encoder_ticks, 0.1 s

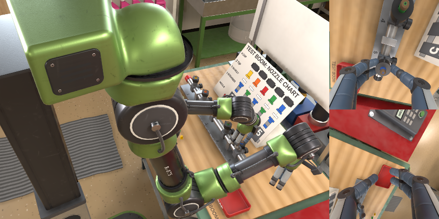R joints 13 8 111 17 -92 150, 513 -300 1090, -15 -6 -99, -92 -37 16, 25, tips 0 -22 145, 12 20 146, -12 20 146. L joints -35 21 74 -25 -64 -138, 574 -68 987, -1 0 -100, 100 4 -1, 23, tips 0 20 144, 12 -20 146, -12 -21 146. Torso joints 816. Base. Camera -74 -560 1904, 35 61 -70, 88 -47 3
2194,2140,3308,2242,997,3755,25,0,-22,145,12,20,146,-12,20,146,1655,2285,2891,1761,1324,479,23,0,20,144,12,-20,146,-12,-21,146,816,0,0,2048

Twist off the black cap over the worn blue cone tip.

2194,2140,3308,2242,997,3755,25,0,-22,145,12,20,146,-12,20,146,1627,2344,2800,1617,1152,826,8,0,-4,133,12,-1,139,-12,-1,139,816,0,0,2048
